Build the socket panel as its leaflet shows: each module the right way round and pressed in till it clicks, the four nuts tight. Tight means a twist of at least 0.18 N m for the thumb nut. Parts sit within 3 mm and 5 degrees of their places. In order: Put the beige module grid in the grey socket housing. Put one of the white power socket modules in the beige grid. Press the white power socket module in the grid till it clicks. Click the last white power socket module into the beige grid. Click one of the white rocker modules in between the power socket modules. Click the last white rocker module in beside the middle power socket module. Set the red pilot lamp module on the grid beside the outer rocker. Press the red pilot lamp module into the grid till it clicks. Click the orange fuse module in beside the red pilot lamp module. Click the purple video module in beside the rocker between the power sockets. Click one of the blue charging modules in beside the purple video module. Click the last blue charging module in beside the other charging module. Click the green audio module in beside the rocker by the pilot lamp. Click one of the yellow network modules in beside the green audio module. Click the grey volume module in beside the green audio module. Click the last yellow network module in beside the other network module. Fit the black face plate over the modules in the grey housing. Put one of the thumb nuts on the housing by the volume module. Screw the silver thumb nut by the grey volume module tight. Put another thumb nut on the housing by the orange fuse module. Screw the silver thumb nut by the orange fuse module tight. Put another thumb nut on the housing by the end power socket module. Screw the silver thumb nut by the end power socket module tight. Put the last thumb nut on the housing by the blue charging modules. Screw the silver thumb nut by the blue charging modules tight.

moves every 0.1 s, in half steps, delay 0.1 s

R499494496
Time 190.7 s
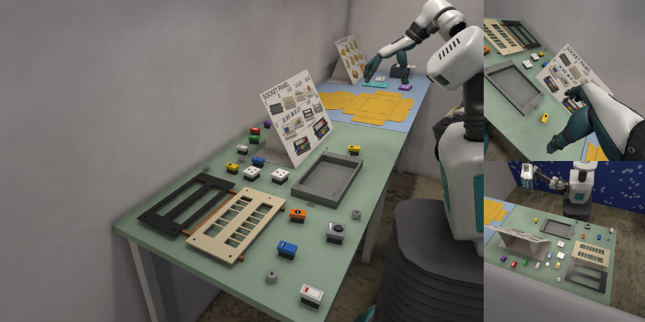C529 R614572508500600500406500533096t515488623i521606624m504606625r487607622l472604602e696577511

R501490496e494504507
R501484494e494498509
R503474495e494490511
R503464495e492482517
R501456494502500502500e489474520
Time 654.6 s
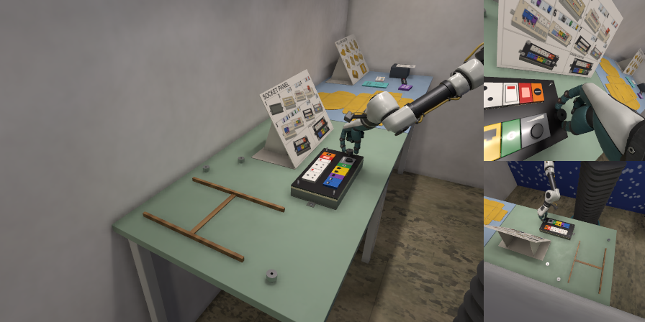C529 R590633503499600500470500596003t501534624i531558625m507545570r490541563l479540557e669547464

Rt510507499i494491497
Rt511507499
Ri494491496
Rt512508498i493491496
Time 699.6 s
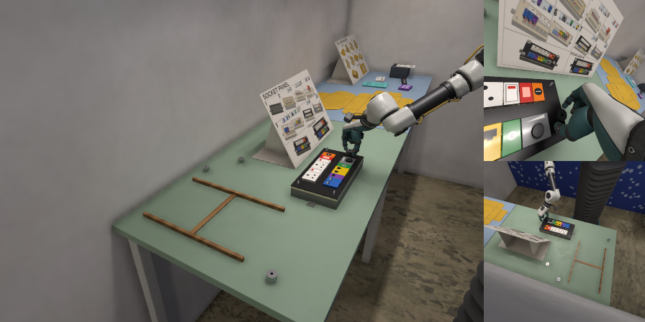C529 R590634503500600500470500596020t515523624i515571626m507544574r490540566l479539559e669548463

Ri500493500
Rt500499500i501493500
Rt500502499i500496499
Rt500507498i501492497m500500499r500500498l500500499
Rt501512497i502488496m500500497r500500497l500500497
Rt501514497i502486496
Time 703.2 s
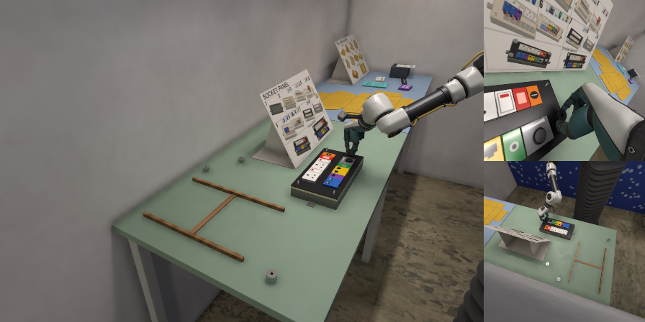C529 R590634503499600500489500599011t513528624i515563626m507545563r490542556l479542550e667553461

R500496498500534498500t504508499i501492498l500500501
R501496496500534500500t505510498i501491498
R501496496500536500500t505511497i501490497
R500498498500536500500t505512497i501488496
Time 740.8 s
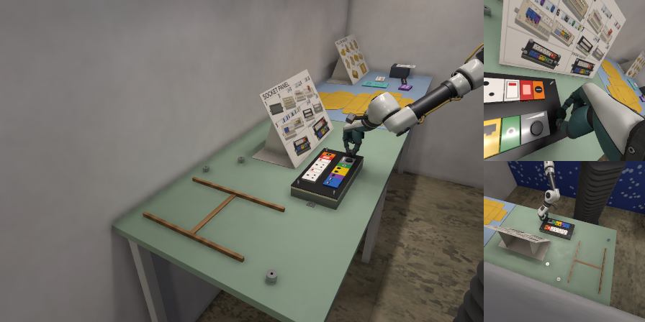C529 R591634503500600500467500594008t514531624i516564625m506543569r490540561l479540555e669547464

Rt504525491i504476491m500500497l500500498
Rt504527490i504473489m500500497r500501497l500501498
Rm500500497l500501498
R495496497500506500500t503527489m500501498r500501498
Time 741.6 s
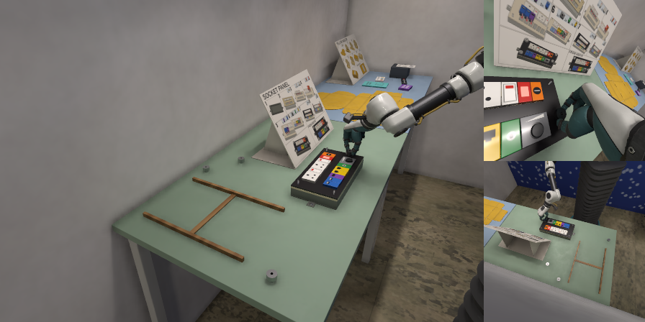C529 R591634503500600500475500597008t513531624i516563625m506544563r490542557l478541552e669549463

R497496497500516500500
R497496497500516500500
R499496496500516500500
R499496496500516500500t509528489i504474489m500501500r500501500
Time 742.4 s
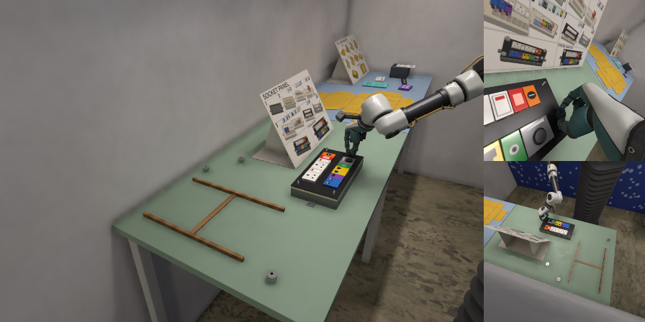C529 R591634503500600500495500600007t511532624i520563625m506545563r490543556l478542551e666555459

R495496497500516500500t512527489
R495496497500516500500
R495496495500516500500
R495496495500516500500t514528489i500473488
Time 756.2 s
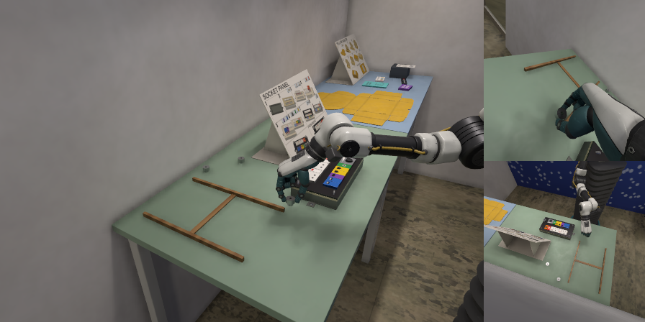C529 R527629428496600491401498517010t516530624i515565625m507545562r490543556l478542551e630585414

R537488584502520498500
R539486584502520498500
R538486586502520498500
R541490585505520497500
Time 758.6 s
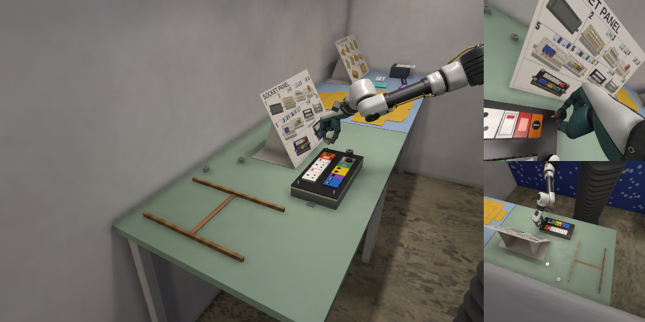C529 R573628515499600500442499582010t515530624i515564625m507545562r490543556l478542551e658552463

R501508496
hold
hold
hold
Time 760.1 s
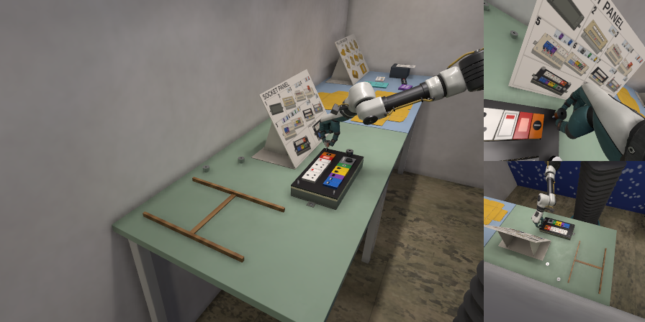C529 R573630515500600500443500582010t515530624i515564625m507545562r490543556l478542551e657555461

R499500496
hold
hold
hold
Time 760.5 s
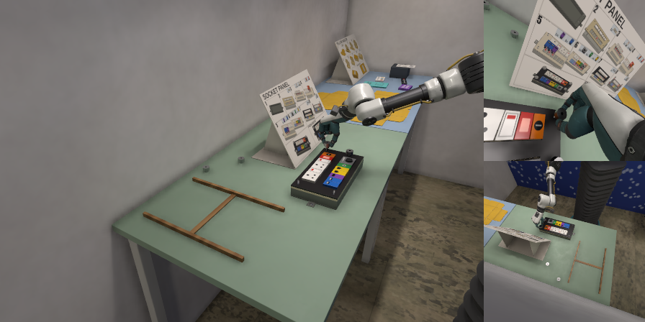C529 R573631515500600500443500582010t515530624i515564625m507545562r490543556l478542551e656556460

hold
R502498498
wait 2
R501498496
hold
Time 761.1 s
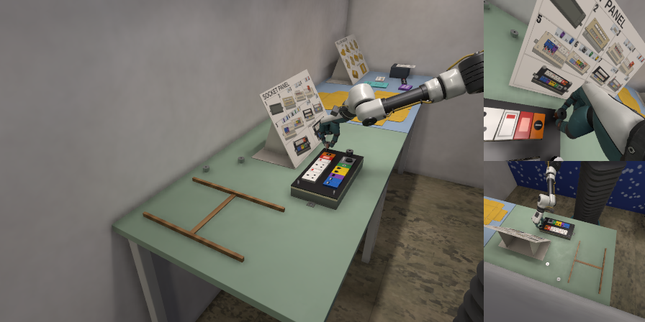C529 R573631515500600500443500582010t515530624i515564625m507545562r490543556l478542551e656556460

R500500498
R500498498
hold
R500498498
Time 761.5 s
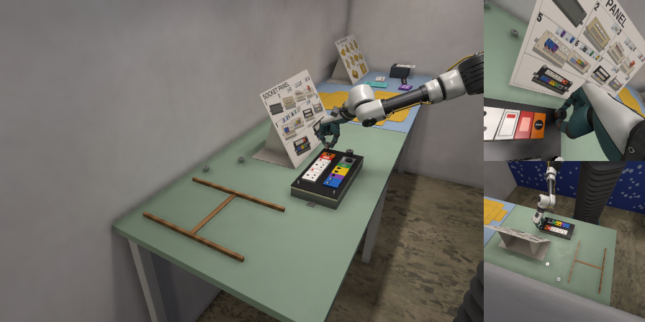C529 R573632515500600500443500582010t515530624i515564625m507545562r490543556l478542551e656557459

hold
R500500498
hold
R501500496
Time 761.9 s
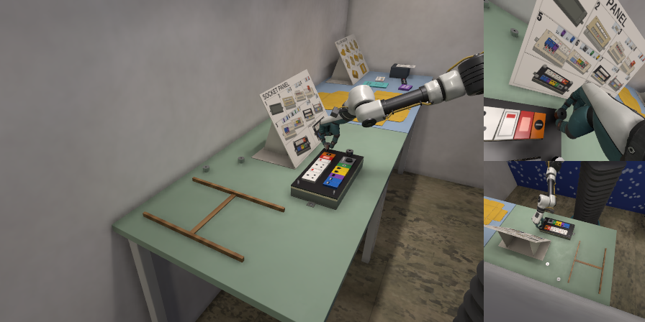C529 R573632515500600500443500582010t515530624i515564625m507545562r490543556l478542551e656557459

hold
hold
R500498498
R501500496
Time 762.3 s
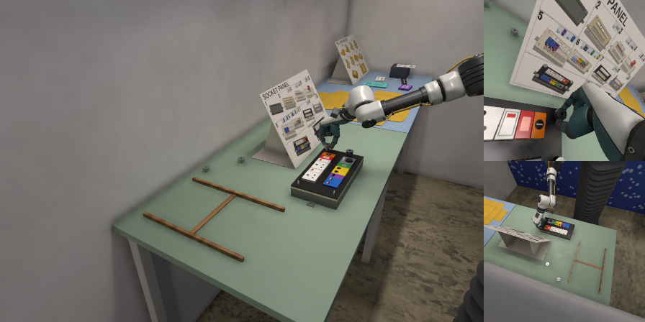C529 R573633515500600500443500582010t515530624i515564625m507545562r490543556l478542551e656558459

hold
hold
hold
Rt501512497i502487496
hold
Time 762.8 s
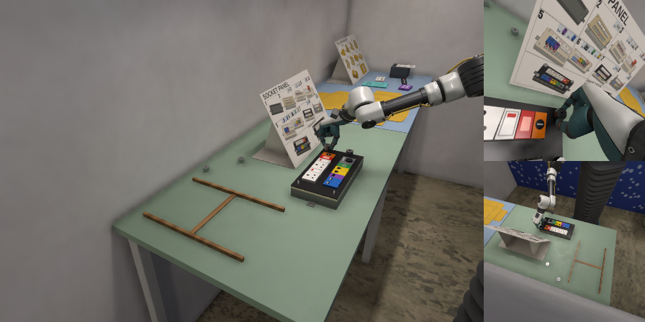C529 R573633515500600500443500582009t515530624i515564625m507545562r490543556l478542551e656558458

Rt502515496i503484495
Rt502518494i503481493
Rt503521493i504478492
Rt503524491i505474490
R497494497t503527489i505472488
hold
Rt504527489i494473487
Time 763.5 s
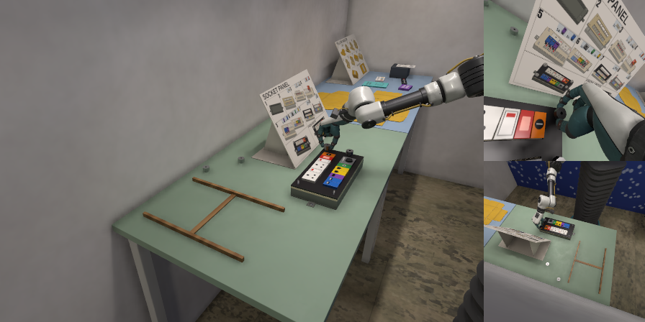C529 R573633515499600500443500582008t513531624i523562625m507545562r490543556l478542551e656558458

Rt508527489i500473488
hold
Ri505474489
hold
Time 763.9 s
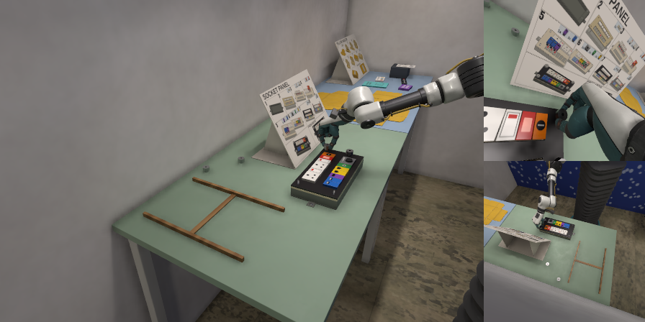C529 R572633515500600500443500582009t517530624i515563625m507545562r490543556l478542551e655559458

R500494498
Rt500513496i502487496m500500501
Rt500501499i500499499m500500502r500499501l500500501
Rt500495500i500505500r500499502l500499502
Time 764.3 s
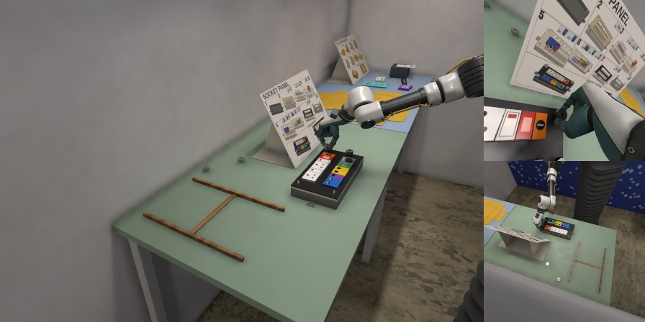C529 R572633515500600500443500582009t518530624i515563625m507545562r490543556l478542551e655559458

Rt496496500i503504500m500500503r500499503
Rt491499500i509501500l501499502
Rt486503500i513497500m500499502r500500502l501500502
Rt487506500i512495500m500500502
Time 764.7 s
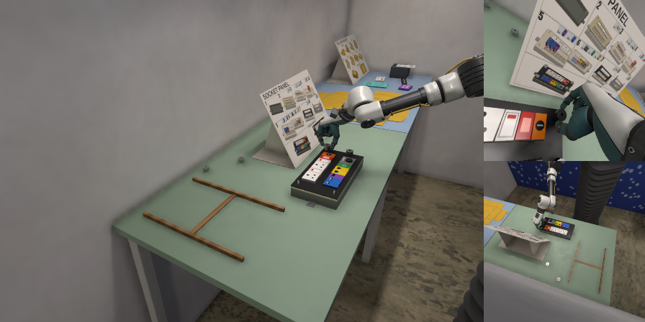C529 R572633515500600500443499582014t512526624i521567625m507545566r490542559l478541553e655558458

Rt494508500i506493500r500500501
Rt503512499i498489498r500500501l500500501
Rt509515498i493485496m500500501
Rt513511498r500500501
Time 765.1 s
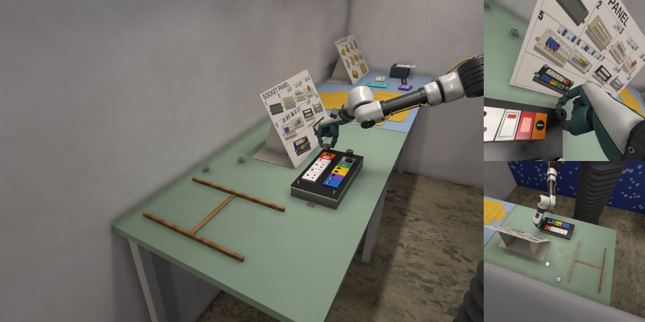C529 R572633515500600500443500582003t504534624i529559625m507545567r490542560l478541555e655558458

Ri494488496
hold
Rt512512497i494488495m500500501
Rt512513496i494487494
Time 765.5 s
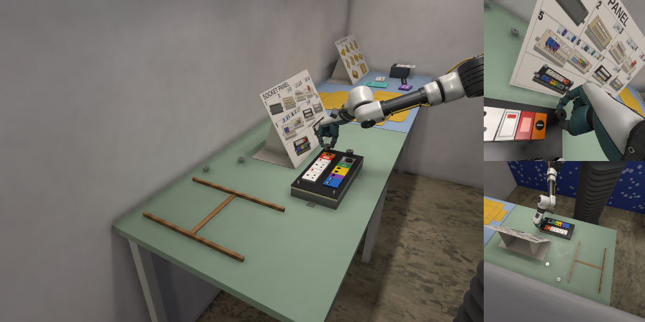C529 R572633515499600500443499582004t507533625i526560626m507545568r490542561l478541555e655558458

Rt513514495i494487494l501500501
Ri494486494r500500501
Rt511516494
Rt510517494
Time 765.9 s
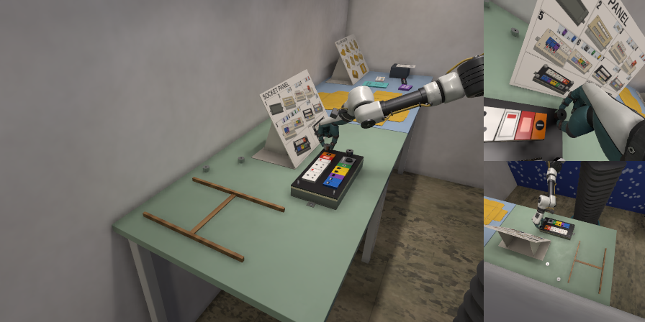C529 R572633515500600500443500582009t513530625i519563625m507545569r490542562l479541556e655558458

Rt504501500i498500500
Rt502499500i498502500
Rt502497500i499504500
Rt499498499i501503499
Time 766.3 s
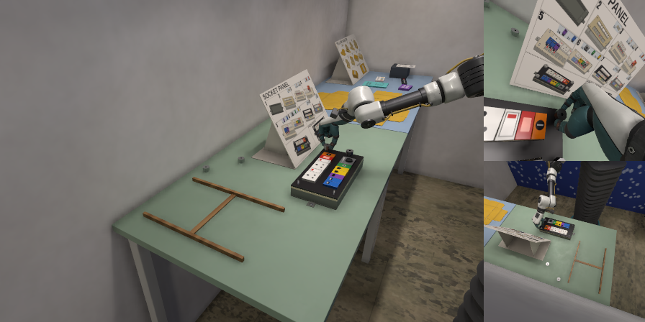C529 R572633515499600500443500582012t517527625i515565625m507545569r490542562l479541556e655558458

Rt494499499i507502499
Rt488502500i512498500
Rt486505500i513495500
Rt490507500i508493500
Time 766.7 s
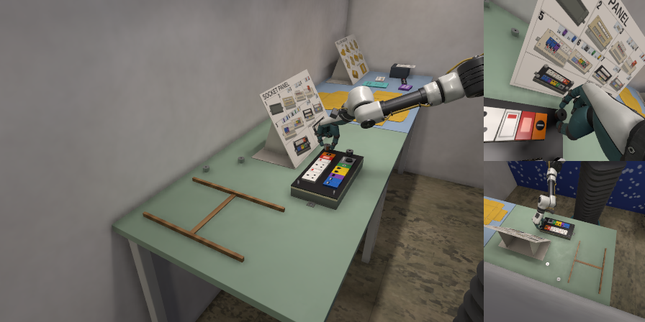C529 R572633515500600500443500582013t509527624i525566625m507545569r490542562l479541556e655558458

Rt500510499i501491499
Rt508514498i495487497
Rt511515497i493485495
Rt512511498i493488496
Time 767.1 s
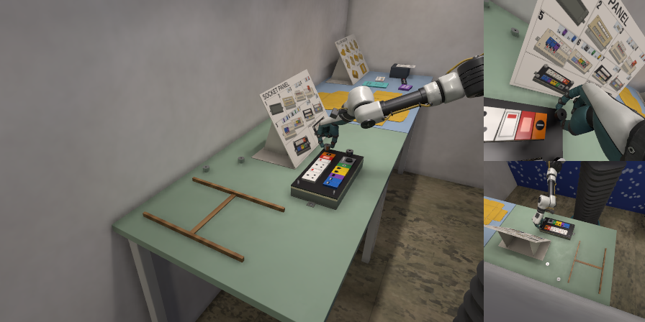C529 R572633515500600500443500582003t504534624i529559625m507545569r490542562l479541556e655558458

Rt512511498
Rt513511497i494488495
Ri494487495
Rt513514495i494487494
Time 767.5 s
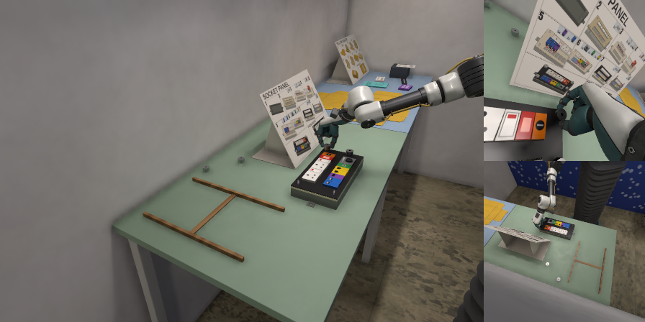C529 R572633515500600500443499582005t507532625i525560625m507545569r490542562l479541556e655558458

Ri494486494
Rt512517494
Ri497485494
Ri499484495
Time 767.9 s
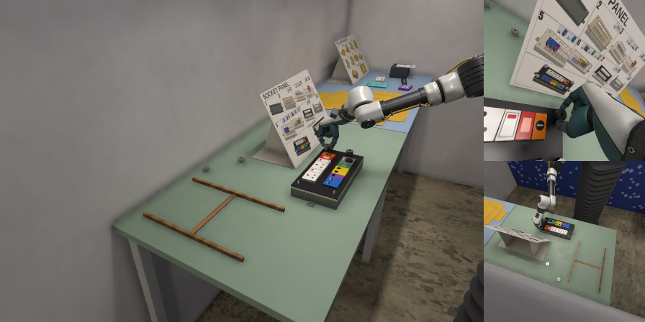C529 R572633515500600500443500582010t514529625i518563625m507545569r490542562l479541556e655558458

Rt503500499i498501500
Rt501497499i499504500
Ri500504500
Rt496498500i505502500
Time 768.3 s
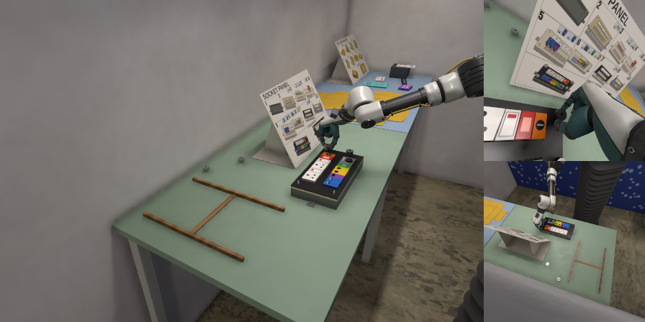C529 R572633515499600500443500582013t518527624i515566625m507545569r490542562l479541556e655558458

Rt490501500i510499500
Rt486504500i514496500
Rt487506500i511495500
Rt496508500i504492499
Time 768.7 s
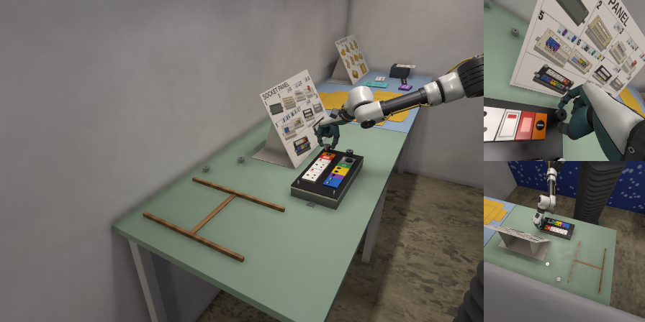C529 R572633515500600500443500582012t506528624i527565626m507545569r490542562l479541556e655558458

Rt505513499i497488497
Rt511516497i493484495
Rt513512498i493487496
hold
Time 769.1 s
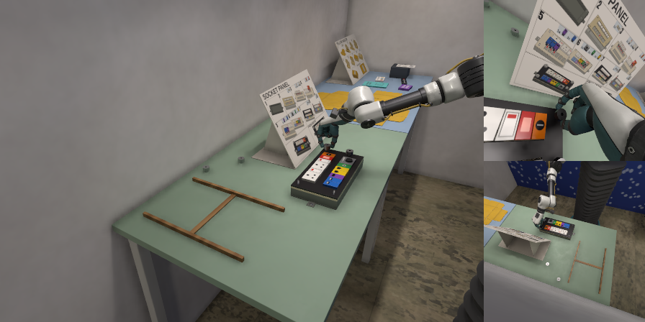C529 R573633515500600500443500582003t504534624i529559625m507545569r490542562l479541556e655558458

Rt512511497i493488495
Rt513512496
Rt513513496i494487494
Rt513515495i495486494
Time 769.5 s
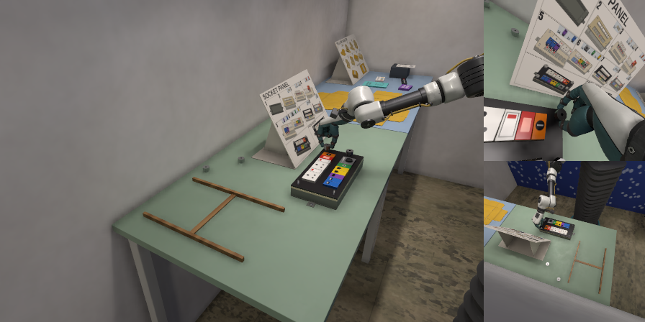C529 R572633515499600500443499582007t508531625i525561626m507545569r490542562l479541556e655558458

Rt512516495i494486494
Rt511517494
Rt510518494
Rt504501499i498499499
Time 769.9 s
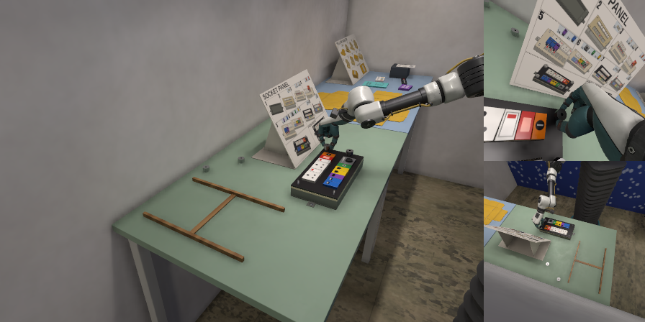C529 R573633515500600500443500582010t515529625i517563625m507545569r490542562l479541556e655558458

Rt503498500i499502500
Rt501497500i499503500
Rt499498500i502502500
Rt492500500i507501500
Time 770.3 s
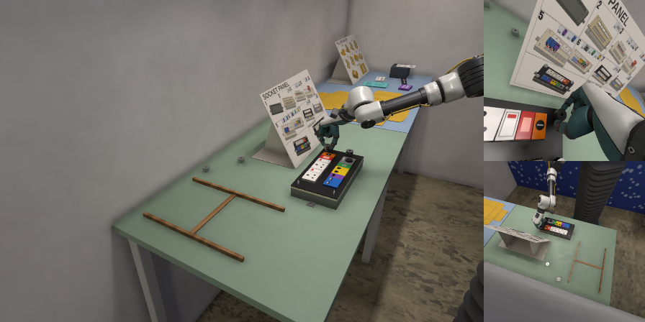C529 R572633515500600500443500582014t518526625i515566625m507545569r490542562l479541556e655558458

Rt487503500i512497500
Rt486506500i513495500
Rt493507499i508493499
Rt502511499i500490498
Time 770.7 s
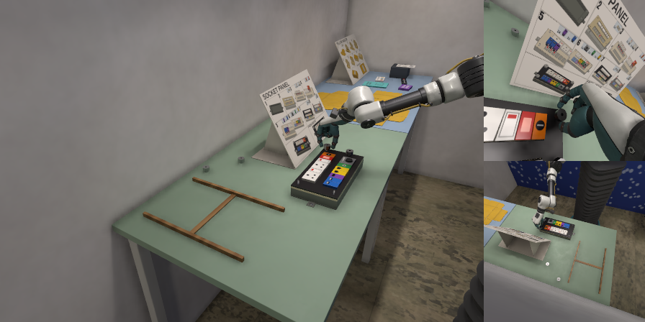C529 R572633515500600500443500582010t504529625i529563625m507545569r490542562l479541556e655558458

Rt509514497i494486496
Rt511516497i493485495
Rt513511498i494488496
Rt513511498i494488496
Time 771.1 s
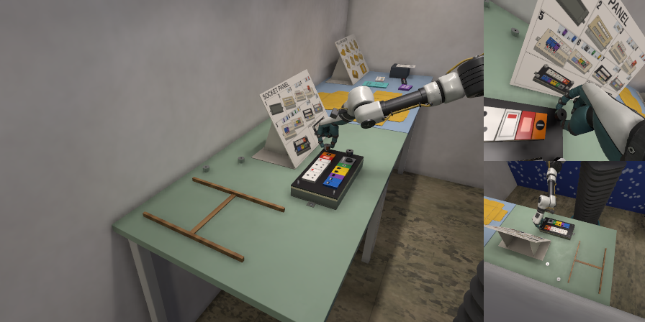C529 R572633515500600500443500582003t504534624i529559625m507545569r490542562l479541556e655558458

Rt513512497i493488495
Rt512513496i493487495
Rt512514495i493486494
Rt511516494i494486494
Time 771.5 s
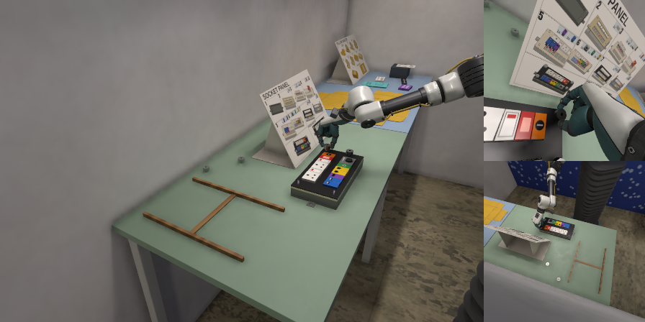C529 R572633515499600500443499582007t510531625i524561626m507545569r490542562l479541556e655558458

Rt510517494i495485494
Rt508518494
hold
Rt501499499i499502500
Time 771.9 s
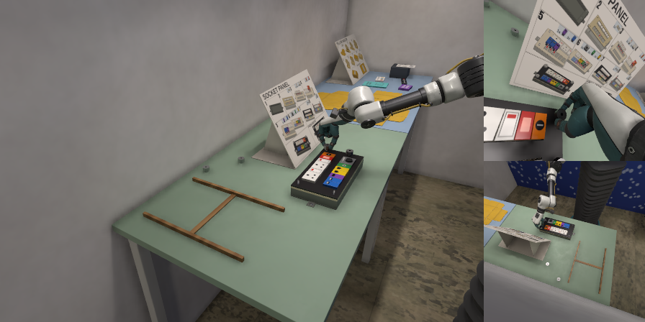C529 R573633515500600500443499582009t518530625i516563625m507545569r490542562l479541556e655558458

Rt500496499i499505500
Rt499496500i500504500
Rt494498500i505502500
Rt489501500i511499500
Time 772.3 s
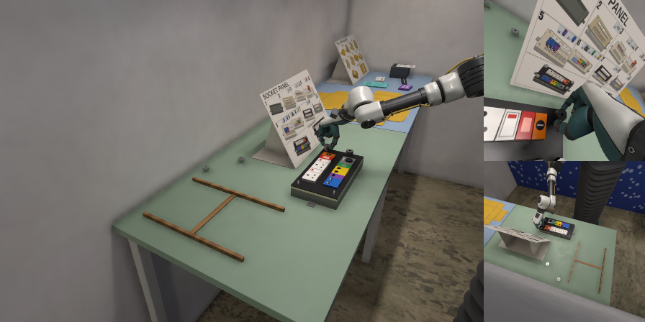C529 R572633515499600500443499582015t518526624i515567625m507545569r490542562l479541556e655558458

Rt486505500i514496500
Rt490507500i510494500
Rt498509500i503491499
Rt506513499i495487497
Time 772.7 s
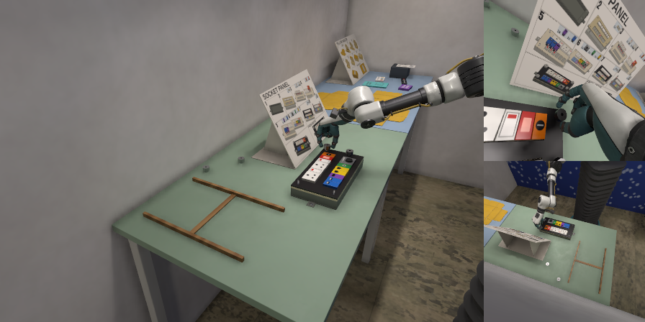C529 R572633515500600500443500582008t503531624i530562625m507545569r490542562l479541556e655558458

Rt510515497i492485495
Rt512511498i493488496
hold
Rt512511497i495488495
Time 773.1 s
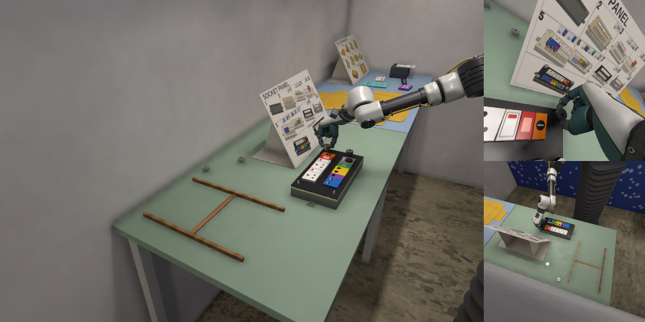C529 R572633515500600500443500582004t506533625i526560625m507545569r490542562l479541556e655558458

Rt512513496
Rt512514495i495487494
Rt512515495i495486494
Ri495486494
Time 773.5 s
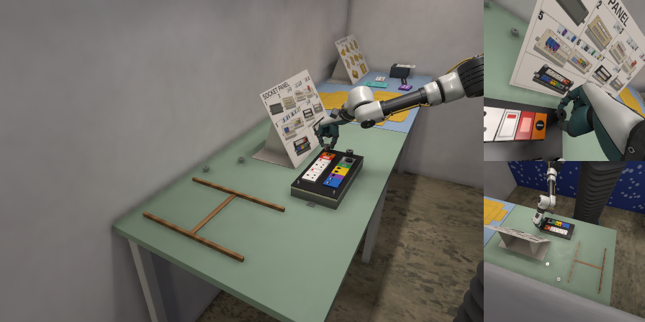C529 R572633515500600500443500582007t510531625i523561625m507545569r490542562l479541556e655558458

Rt510517494i496485494
hold
Rt503500499i497501500
Rt502497499i498504500
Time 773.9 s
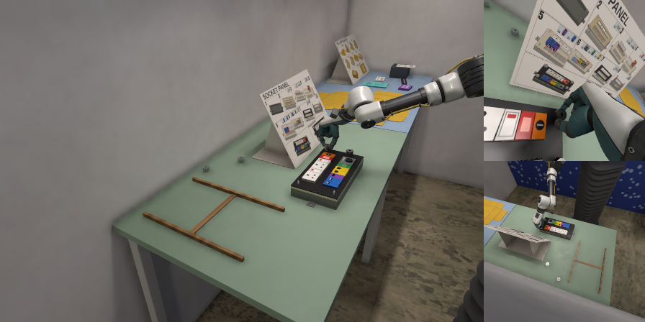C529 R573633515500600500443500582009t517529625i516563625m507545569r490542562l479541556e655558458

Rt501497500i499504500
Rt497498500i503503500
Rt491500500i509500500
R500498498t486504500i513497500
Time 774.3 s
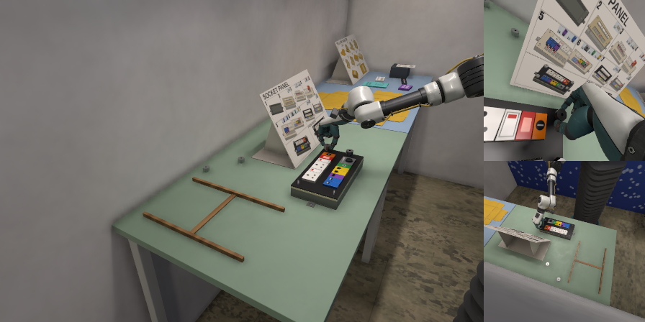C529 R572633515500600500443500582015t516526624i517567625m507545569r490542562l479541556e655558458

Rt487506500i512494500
Rt494508499i506493499
Rt503511499i498489498
Rt510515498i493485496
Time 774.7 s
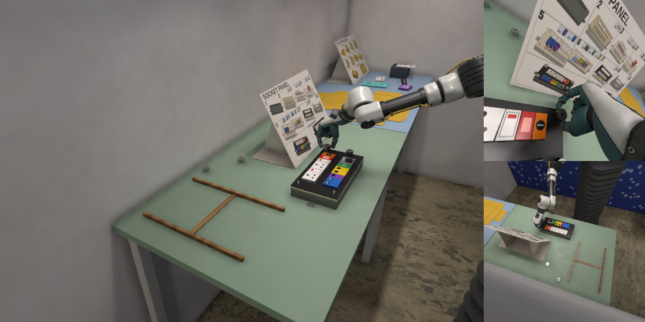C529 R572633515500600500443500582005t503532624i530560625m507545569r490542562l479541556e655559458

Rt513511498
Ri494488496
Rt512511497i494488495
Rt512512497i493488495
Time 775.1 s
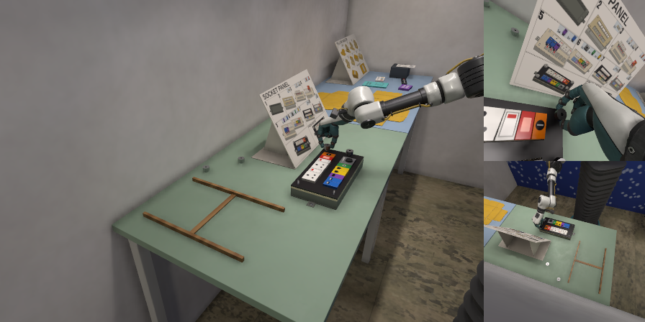C529 R572633515499600500443499582004t506533624i527559625m507545569r490542562l479541556e655559458

Rt512513496
Rt513514495i494487494
Rt512516495i495486494
Ri496485494
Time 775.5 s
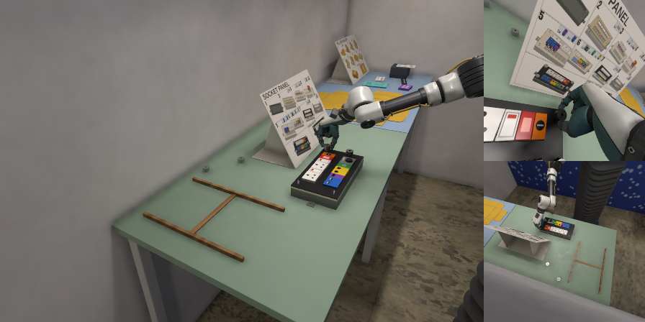C529 R572633515499600500443499582008t511530625i521562626m507545569r490542562l479541556e655559458

Rt510518494
Rt504501499i497500499
Rt503499499i498502500
Rt502497500i498504500
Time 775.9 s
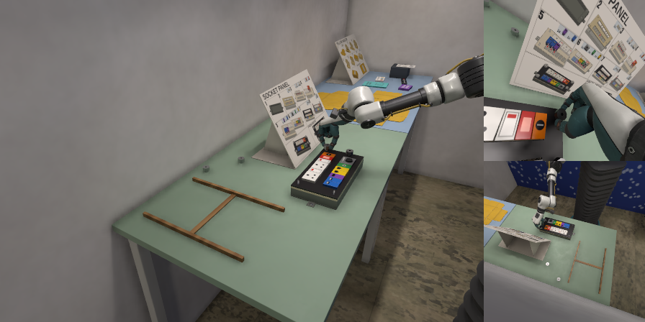C529 R573633515500600500443500582011t517528625i516564625m507545569r490542562l479541556e655559458

Rt500498500i501503500
Rt494499500i507501500
Rt488502500i512498500
Rt486505500i513495500
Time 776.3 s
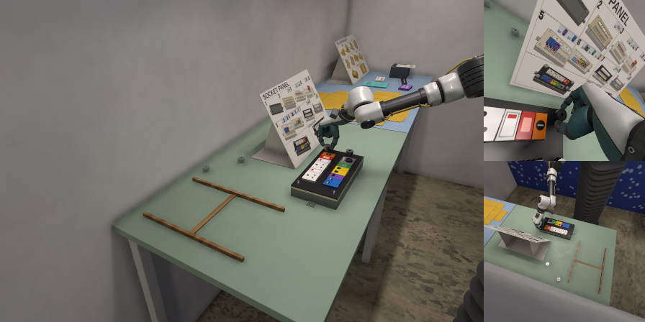C529 R572633515500600500443500582015t514526624i520567625m507545569r490542562l479541556e655559458

Rt490507499i508494499
Rt499510499i501491498
Rt508514498i495487497
Rt511515497i493485495
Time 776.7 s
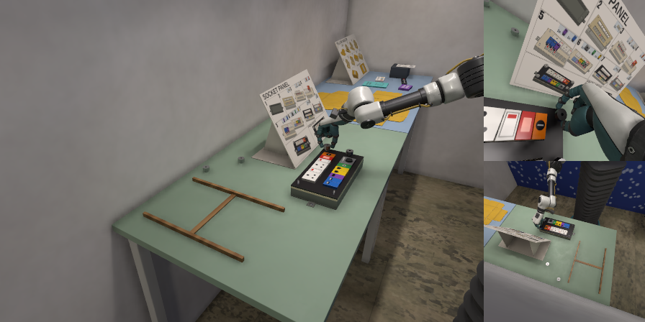C529 R572633515500600500443500582004t503533624i529559624m507545569r490542562l479541556e655559458

Rt513511498i494488496
Ri494488496
Ri494488495
Rt512512496i493487495
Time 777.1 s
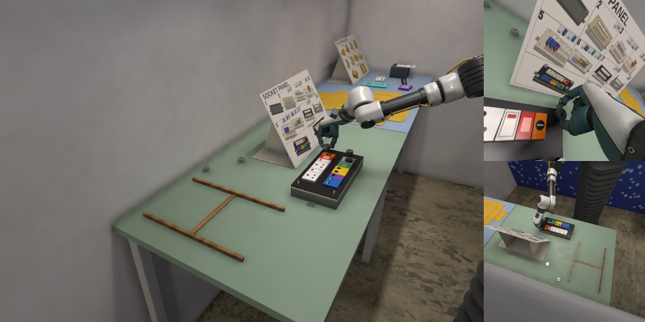C529 R572633515500600500443499582004t506533625i527560625m507545569r490542562l479541556e655559458

Rt513514495
Rt513515495i494486494
hold
Rt511518494i497485494
